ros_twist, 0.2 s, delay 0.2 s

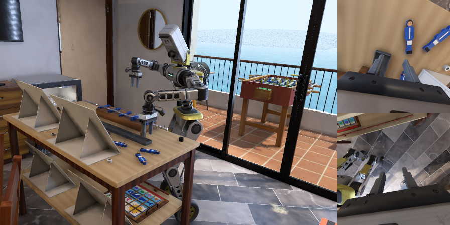R 299 -330 188, 0 0 -100, 51 -86 0, 46. L 413 479 82, 4 2 -100, 81 59 4, 52. Base. Camera 782 1778 610, -34 -90 -29, -94 34 5

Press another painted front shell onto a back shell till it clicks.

right_twist: {linear: {x: 0.000, y: 0.000, z: 0.000}, angular: {x: 0.00, y: 0.00, z: 0.00}}
right_gripper: {position: 0.046}
left_twist: {linear: {x: 0.008, y: 0.094, z: -0.009}, angular: {x: -0.05, y: 0.05, z: 0.42}}
left_gripper: {position: 0.052}
cmd_vel: {linear: {x: 0.000, y: 0.000}, angular: {z: 0.00}}
